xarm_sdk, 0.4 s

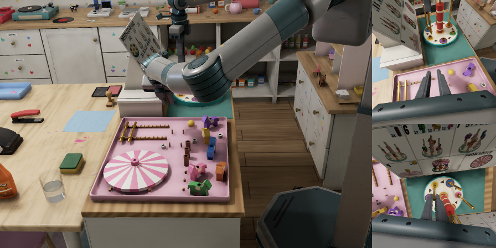R 690 60 959, 0 0 -100, 24 -97 0, 9. L 590 311 897, 25 -55 -80, -91 -41 0, 20. Base. Camera -223 1376 1570, 49 -71 -50, -84 -54 -5
right.set_servo_cartesian([689.7, 59.9, 958.9, -179.9, 0.0, 13.9])
right.set_gripper_position(57)
left.set_servo_cartesian([590.5, 310.8, 896.9, 180.0, -37.1, -65.9])
left.set_gripper_position(130)
base.move(0.0, 0.0, 0.0)

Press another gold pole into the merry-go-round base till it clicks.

right.set_servo_cartesian([690.0, 60.1, 958.9, -179.9, 0.0, 13.9])
right.set_gripper_position(0)
left.set_servo_cartesian([649.8, 373.6, 870.1, 179.8, -16.1, -62.4])
base.move(0.0, 0.1, 0.0)
